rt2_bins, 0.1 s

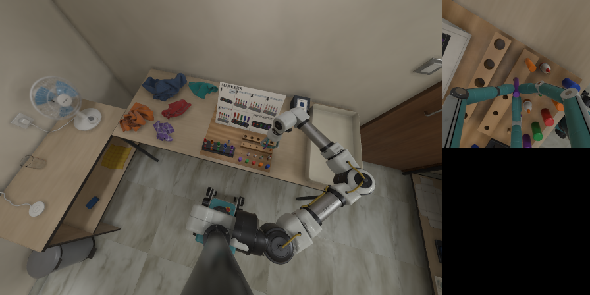R 545 -164 105, 0 0 -100, -100 -3 0, 7, tips 0 -10 199, 8 5 199, -9 5 199. Base. Camera 116 9 998, 34 11 -93, 29 -96 -1

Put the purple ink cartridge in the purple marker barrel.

0 128 128 137 128 128 128 224 128 133 125 122 124 125 134 124 125 128 128 128
